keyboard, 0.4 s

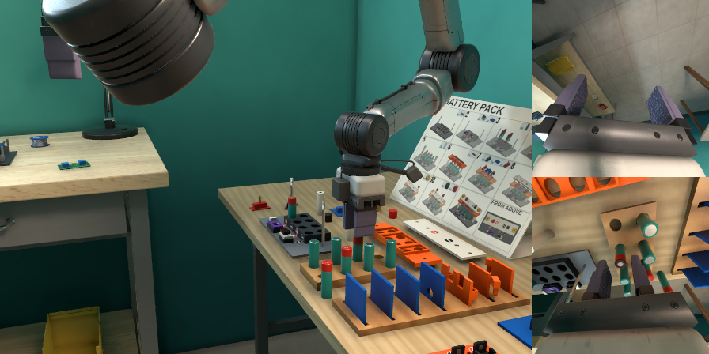R 166 355 946, 0 100 0, 30 0 -95, 33. L -229 45 714, 0 100 0, -23 0 -97, 94. Base. Camera 439, 0 26 96, 100 1 0

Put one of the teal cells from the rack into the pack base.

R> f21 x25
